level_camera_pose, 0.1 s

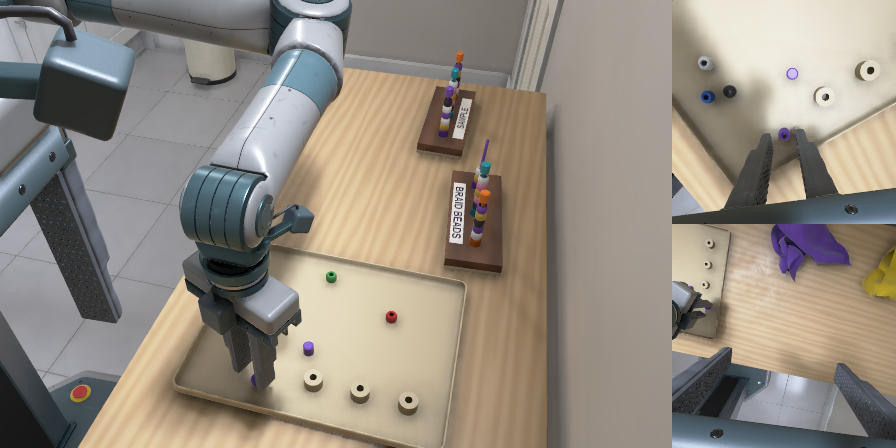R -161 286 170, 0 100 0, -18 0 -98, 128. L -100 616 412, 0 100 0, 79 0 -62, 29. Base. Camera 655, 0 68 74, 100 0 0
R460572293500600500482500402128 L475654353500600500579500438029 B500500500

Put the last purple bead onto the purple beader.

L475658353500600500579500438029
